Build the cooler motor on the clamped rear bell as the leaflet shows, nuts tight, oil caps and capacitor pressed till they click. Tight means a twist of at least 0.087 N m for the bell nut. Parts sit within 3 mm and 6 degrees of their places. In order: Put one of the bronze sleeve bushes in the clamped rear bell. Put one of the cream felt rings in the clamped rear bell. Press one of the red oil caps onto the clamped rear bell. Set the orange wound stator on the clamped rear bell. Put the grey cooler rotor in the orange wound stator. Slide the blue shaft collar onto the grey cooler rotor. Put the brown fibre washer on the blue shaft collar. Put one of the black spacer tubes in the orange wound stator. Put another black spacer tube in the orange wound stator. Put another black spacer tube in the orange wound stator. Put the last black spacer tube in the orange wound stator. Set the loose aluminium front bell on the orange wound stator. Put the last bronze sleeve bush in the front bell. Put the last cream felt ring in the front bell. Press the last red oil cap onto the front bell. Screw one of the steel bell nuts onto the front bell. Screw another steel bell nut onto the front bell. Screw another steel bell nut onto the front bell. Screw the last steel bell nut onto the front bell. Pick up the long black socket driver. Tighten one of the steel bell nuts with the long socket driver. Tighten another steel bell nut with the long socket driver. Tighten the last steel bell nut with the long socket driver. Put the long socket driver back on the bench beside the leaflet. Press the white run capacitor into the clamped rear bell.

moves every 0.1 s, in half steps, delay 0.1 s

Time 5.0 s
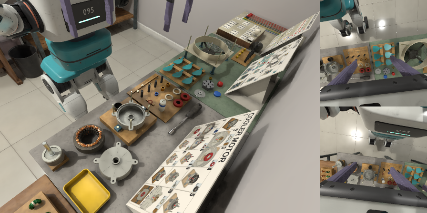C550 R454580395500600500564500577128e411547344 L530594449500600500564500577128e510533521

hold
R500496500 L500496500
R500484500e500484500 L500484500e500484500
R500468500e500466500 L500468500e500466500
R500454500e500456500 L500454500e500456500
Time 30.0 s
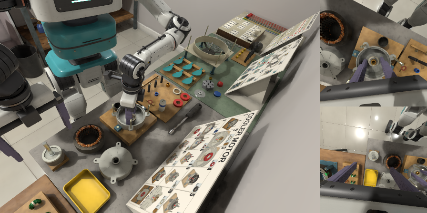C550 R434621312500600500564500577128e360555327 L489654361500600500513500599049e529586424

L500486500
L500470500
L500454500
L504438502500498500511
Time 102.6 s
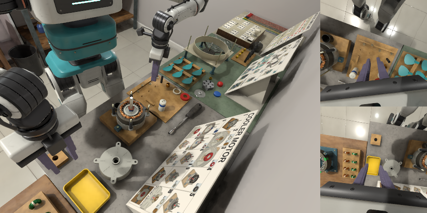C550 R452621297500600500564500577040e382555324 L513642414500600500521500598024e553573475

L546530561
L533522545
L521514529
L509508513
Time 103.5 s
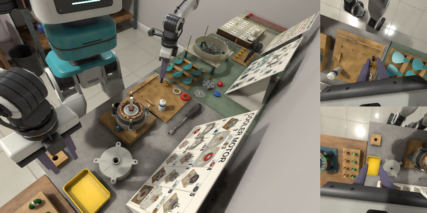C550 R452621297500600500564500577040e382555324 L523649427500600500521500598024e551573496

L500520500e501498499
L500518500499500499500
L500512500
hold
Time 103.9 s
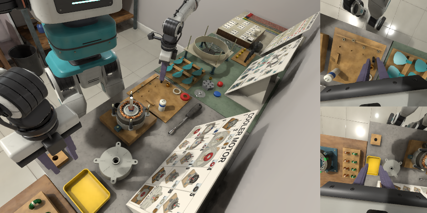C550 R452621297500600500564500577040e382555324 L523653427500600500521500598024e551573496

hold
L500500500500500500483
hold
hold
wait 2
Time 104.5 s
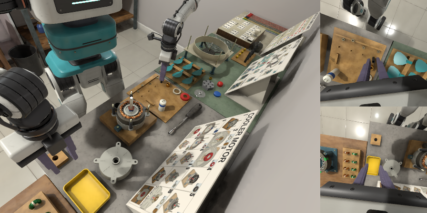C550 R452621297500600500564500577040e382555324 L523653427500600500521500598012e551573496

hold
L500498500
L500490500
L500476500
L500462500
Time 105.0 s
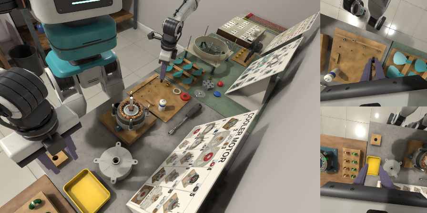C550 R452621297500600500564500577040e382555324 L523652427500600500521500598011e551573496

L499452496
L494444476
L488442451
L481450426
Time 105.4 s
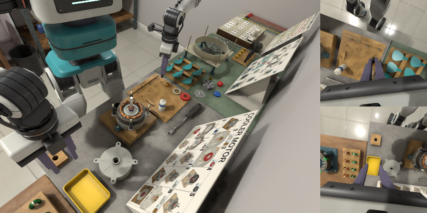C550 R452621297500600500564500577040e382555324 L522642425501600500521500598011e551570494

L477458407
L475462398e502488384
L473464397e493484389
L473466397e486482396
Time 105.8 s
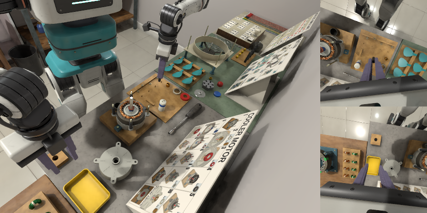C550 R452621297500600500564500577040e382555324 L517631403500600501521499598011e554569471

L475466396
L475464396
L473464397
L476470403
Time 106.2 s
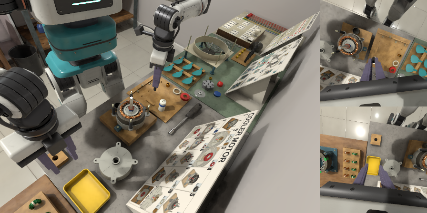C550 R452621297500600500564500577040e382555324 L511623380500600501521499598011e548565448

L477478410
L483498431
L490516457
L498518480
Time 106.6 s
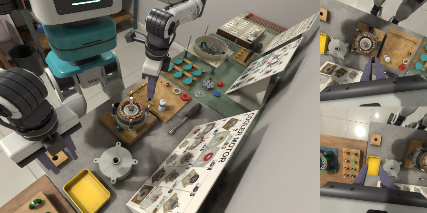C550 R452622297500600500564500577040e382555324 L506621363500600501521499598011e539562431

L500510494
hold
L501502501
hold
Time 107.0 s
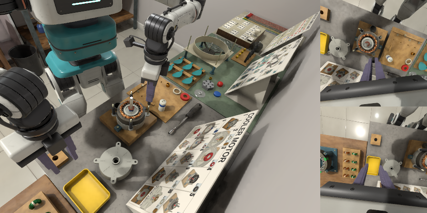C550 R452621297500600500564500577040e382555324 L506623362500600500521500598011e538563429

hold
L500502500
L500506500
L500508500500500503500
L500510500
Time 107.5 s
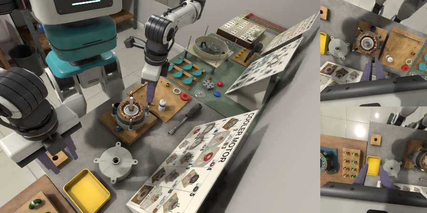C550 R452621297500600500564500577040e382555324 L506623362500600500521500598011e538564429

L500508500
L500508500
L500508500
hold
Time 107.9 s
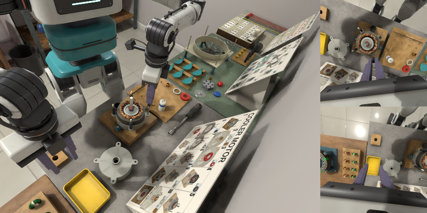C550 R452621297500600500564500577040e382555324 L506625362499600500521500598011e538565430

hold
hold
L500516500
L500532500
L500544500e499516499
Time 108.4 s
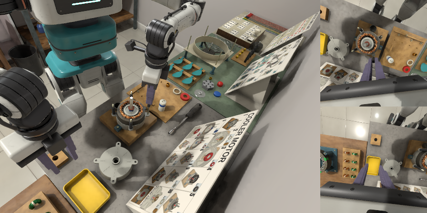C550 R452621297500600500564500577040e382555324 L506626362499600500521500598011e538566430

L500548500e499512499
L500542500e499516499
L500532500
L500516500
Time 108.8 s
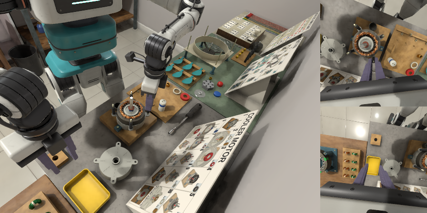C550 R452622297500600500564500577040e382555324 L506637362499600500521500598011e538570430

L500506500500500500514
L500502500500500500509
hold
hold
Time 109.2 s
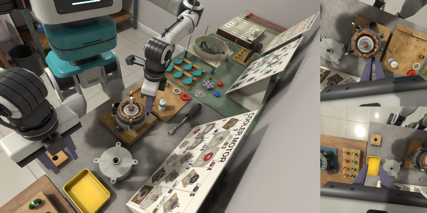C550 R452621297500600500564500577040e382555324 L506639362499600500521500598011e538571430

L500498500
L500488500
L500476500
L500462500
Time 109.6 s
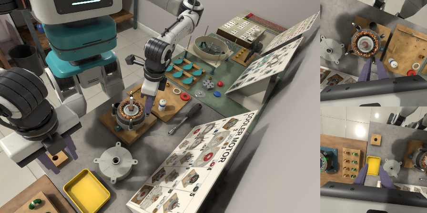C550 R452621297500600500564500577040e382555324 L506638362499600500521500598020e538571430

R501502501 L501452504500502500520
R510510505 L508454517500506500500
R521522511 L517466539501510499500
R537536520 L528484566500516500500
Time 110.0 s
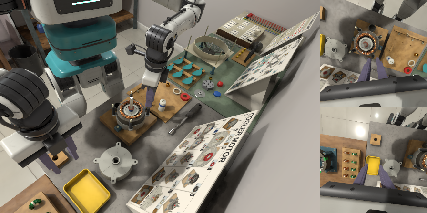C550 R453622298500600500564500577040e382556324 L507629363499600500523500597020e539567432

R550548528 L537502588500522500500
R558558534 L543512597501522501500e543502591
R559562535500500500500 L541516598503522500500
R561564534 L541516598501524499500
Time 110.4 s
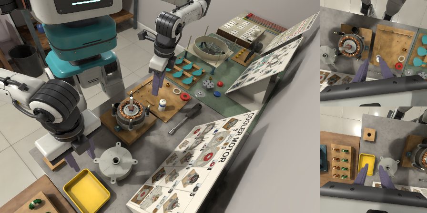C550 R463632303500600500564500577040e391560324 L515628381499600499537501593040e548566448

R561562534e559524511 L543516599501524501500
R552554531 L543516599501522501500
R544544525 L540516599503522500500
R532532517 L536514589503520500500
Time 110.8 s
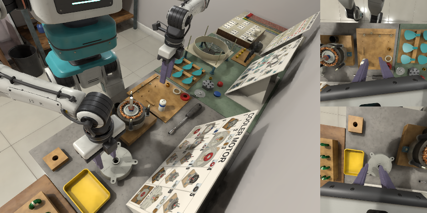C550 R476646310499600500564500577040e404566327 L524631403499600499553501585040e554568472

R521520511 L531512575503518500500
R511510506 L523508555501512499500
L516506535501508499500
L508502517
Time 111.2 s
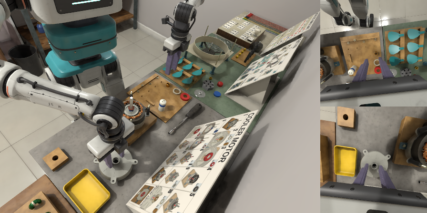C550 R481651313500600500564500577040e409569329 L530634419500600500563500577040e552568491

hold
hold
hold
R500502503
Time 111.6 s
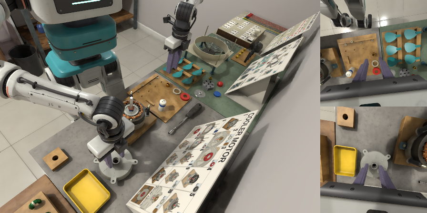C550 R481651313500600500564500577040e409569328 L531634421500600500565500576040e552568493

R501508504
R500518503
R499524501
R500518500
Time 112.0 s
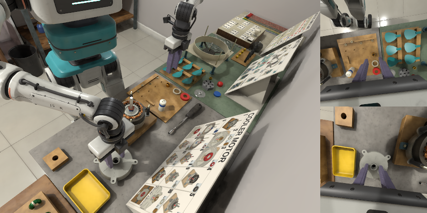C550 R481653314500600500564500577040e409570329 L531634421500600500565500576040e552568493

hold
R501502501
R500500500500500500460
R500500500
hold
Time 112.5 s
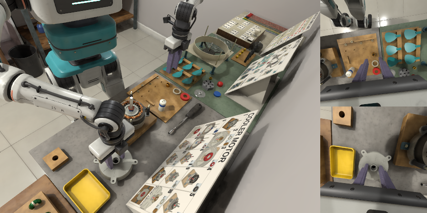C550 R481655314500600500564500577040e409571329 L531634421500600500565500576040e552568493

hold
hold
hold
R500498500
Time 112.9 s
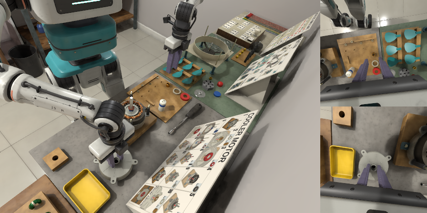C550 R481655314500600500564500577028e409571329 L531634421500600500565500576040e552568493

R500490500
R500476500
R500458500
R501442501
R501424510e496460496
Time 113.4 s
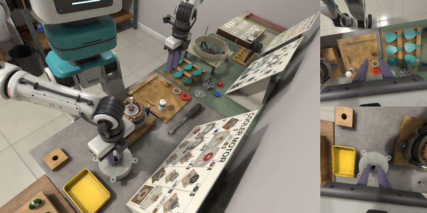C550 R481650314500600500564500577028e408569328 L531634421500600500565500576040e552568493

R503412521500498500500e496448498
R504408531
R507412540501498501500
R511418550501496501500 L500500500
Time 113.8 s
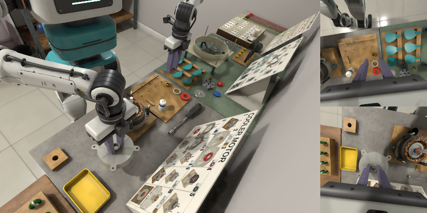C550 R481635317500600500564500577028e407559328 L531634421500600500565500576040e552568493

R513426561
R514436571500498500500
R515446578500498500500
R515458587e522470515
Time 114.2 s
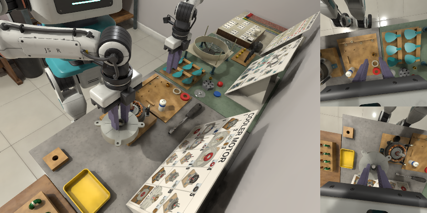C550 R484616331500600500562500578028e409552330 L531634421500600500565500576040e552568493

R515468590503498500500e526472517
R516480588503496500500
R516492583
R513510564500498500500
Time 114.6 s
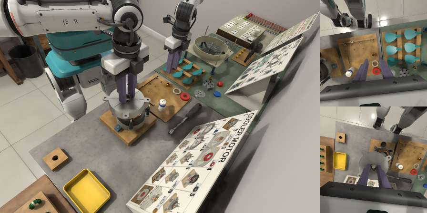C550 R487609350500600500561500580028e414546333 L531634421500600500565500576040e552568493

R507524543
R503534521
R503538506
R500534500
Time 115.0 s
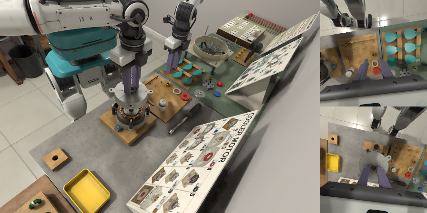C550 R489614361500600500560500580028e419548335 L531634421500600500565500576040e552568493

R500524500
hold
R499502499
hold
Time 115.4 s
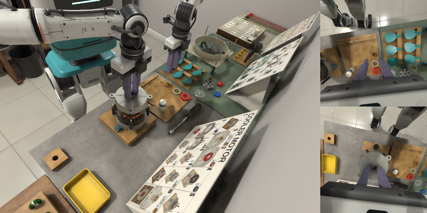C550 R489619361500600500560500580028e419551334 L531634421500600500565500576040e552568493

hold
hold
R501500501
R503504500499498499500
R503506500
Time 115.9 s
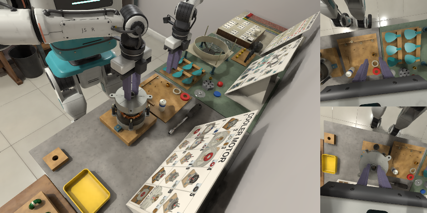C550 R489619361500600500560500580028e419551334 L531634421500600500565500576040e552568493

R500508500
R499510501
R499510501
R500510500
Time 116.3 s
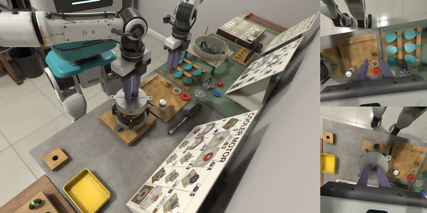C550 R489621361500600500559500581028e419552334 L531634421500600500565500576040e552568493

R500510500
R500508500
R500508500e500500500
R500508500e500500500
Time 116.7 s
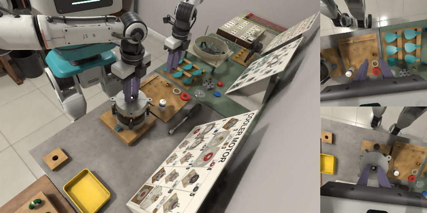C550 R489624361500600500559500581028e419553334 L531634421500600500565500576040e552568493

R500508500e500500500
R500510500
R500510500
R500510500
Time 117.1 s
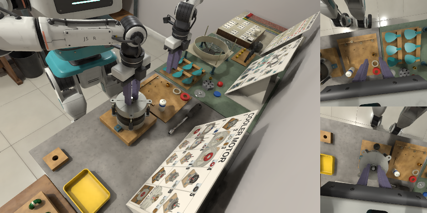C550 R489626361500600500559500581028e419554334 L531634421500600500565500576040e552568493

R500508500
R499508501
R499510501
R500510500
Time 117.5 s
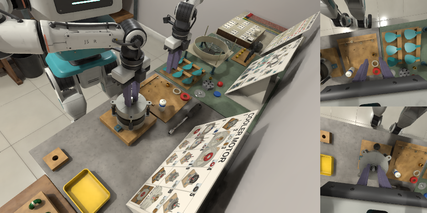C550 R489629361500600500559500581028e419555334 L531634421500600500565500576040e552568493

R500510500
R500510500
R500508500
R500508500
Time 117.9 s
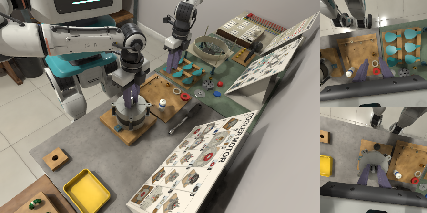C550 R489631361500600500559500581028e419556334 L531634421500600500565500576040e552568493

R500510500
R500510500
R500510500
R500510500
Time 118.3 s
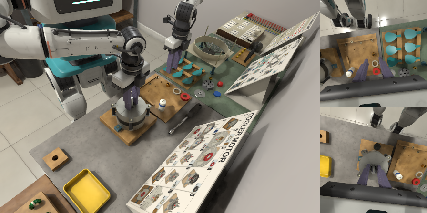C550 R489633361500600500559500581028e420558334 L531634421500600500565500576040e552568493

R500508500
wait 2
R500502500
R500500500500500500515 L500500500499500501500
R500500500500500500508
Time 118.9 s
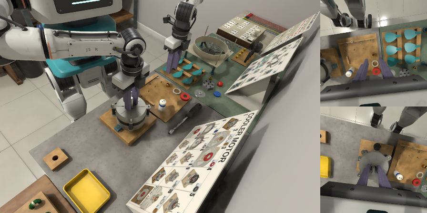C550 R489634361500600500559500581028e420558334 L531634421500600500565500576040e552568493

hold
hold
hold
hold
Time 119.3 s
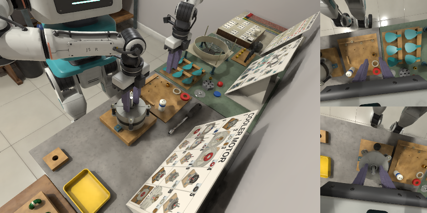C550 R489634361500600500559500581043e420558334 L531634421499600500565501576040e552568494

hold
hold
R500496500
R500480500
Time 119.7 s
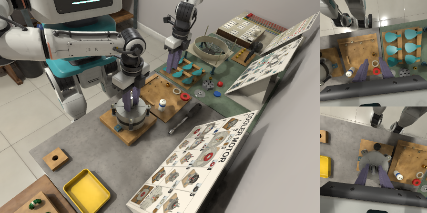C550 R489634361500600500559500581036e420558334 L531634421499600500565501576040e552568494

R500460500
R500438500e498464504
R499426499500500500504e496458504
R489436485501502501500e485468498
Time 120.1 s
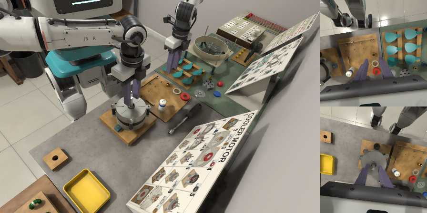C550 R489624361501600500559500581036e419554334 L531634421499600500565501576040e552568494

R476456468501504501500
R460474445500504500500
R445486425500504500500
R438496418500506500500
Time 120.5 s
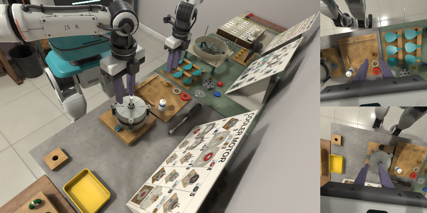C550 R483615352500600500561500579040e412549332 L531634421499600500565501576040e552568494

R438500418500506500500e429500479 L500502500
R440500417500506503500 L500516500
R440498417500506503500 L500532500
R438500418500506500500 L501548499
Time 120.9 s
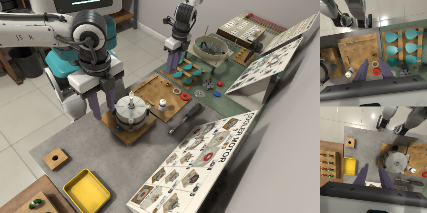C550 R469614333500600500564500576040e396550326 L531636421499600500565501576040e552569494

R438498418500504500500 L500558500e500510500
R440498417499504501500 L500560500
R443498420499506501500 L501556501
R448500428499506501500e460500501 L500546500
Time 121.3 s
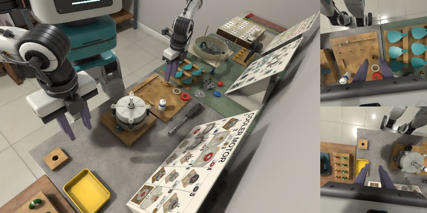C550 R458614317500600500567499574040e383552325 L531647421499600500565500576040e552571493

R454500439 L500532500
R467498455500502500500 L500516500
R479500471500502500500
R489500485
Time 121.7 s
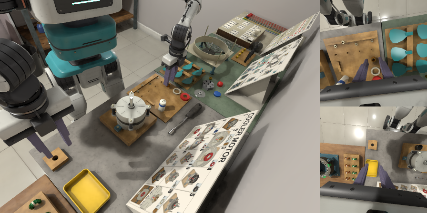C550 R448614304500600501569499572040e376553325 L531655421499600500565500576040e551574493

hold
hold
hold
L500502500500500500492
L500506500501500499500
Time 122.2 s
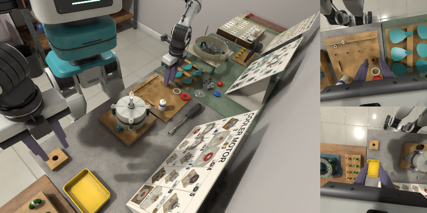C550 R446614302500600500569500572040e375553325 L531655421499600500565501576040e551574493

L500512500
L500516500
L500514500
hold
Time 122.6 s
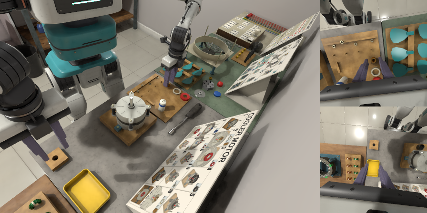C550 R446614302500600500569500572040e375553325 L531657421500600500565500576040e552575492

hold
L500500500500500500479
hold
hold
